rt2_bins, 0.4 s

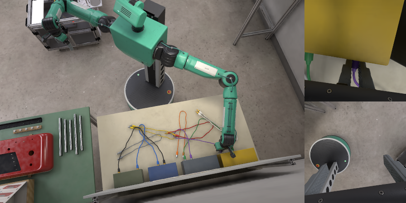R 346 -435 375, 0 0 -100, 0 -100 0, 110. L 348 854 68, 16 15 -98, 68 -73 0, 13. Base. Camera 729 568 1546, -28 -21 -94, -53 84 -3

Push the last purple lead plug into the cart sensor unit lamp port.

0 129 129 128 128 128 128 0 124 124 128 129 128 128 194 128 128 128
